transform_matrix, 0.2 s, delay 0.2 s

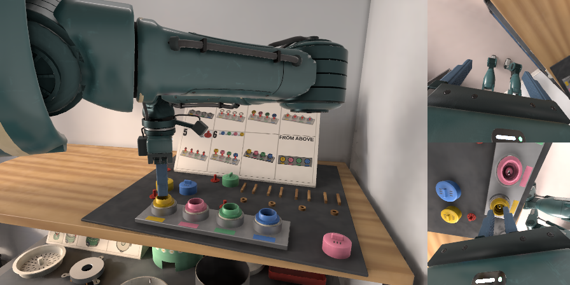R 320 -357 891, 0 1 -100, -99 13 0, 21. L 398 124 1057, 0 0 -100, 0 -100 0, 110. Base. Camera -245 -308 1141, 93 -27 -26, -28 -96 -1
right matrix: -0.131 -0.991 -0.002 0.320 -0.991 0.131 0.007 -0.357 -0.007 0.003 -1.000 0.891; gripper: 0.021
left matrix: 1.000 0.001 0.000 0.398 0.001 -1.000 0.000 0.124 0.000 0.000 -1.000 1.057; gripper: 0.110
base: 0.000 0.000 0.000

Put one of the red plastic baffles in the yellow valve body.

right matrix: 0.028 -1.000 0.006 0.387 -1.000 -0.028 0.003 -0.348 -0.003 -0.006 -1.000 0.902
left matrix: 1.000 0.000 0.000 0.398 0.000 -1.000 0.000 0.124 0.000 0.000 -1.000 1.057
